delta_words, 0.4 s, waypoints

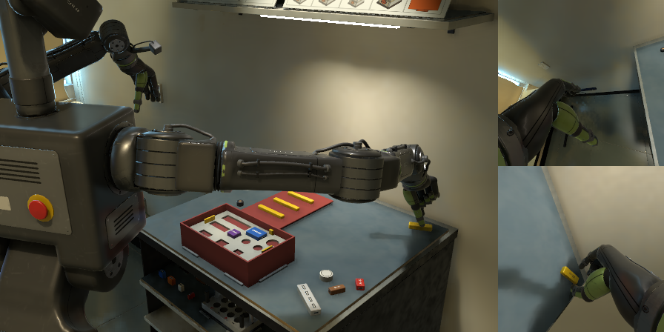R 421 594 1083, 33 94 -10, 31 -1 95, 24, tips 15 20 124, 15 74 126, 6 44 74, -9 41 66, -22 39 59. L -294 359 1337, 0 100 0, -28 0 -96, 96, tips 15 12 123, 21 -106 124, 4 -106 125, -13 -107 122, -28 -104 102. Base. Camera 640, -1 38 92, 100 2 0

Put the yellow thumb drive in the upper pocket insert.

R left 1 down 1 away 2t500499500i500500500m499500500r500500500l500500500 L right 0 tipaway 0 B500500500
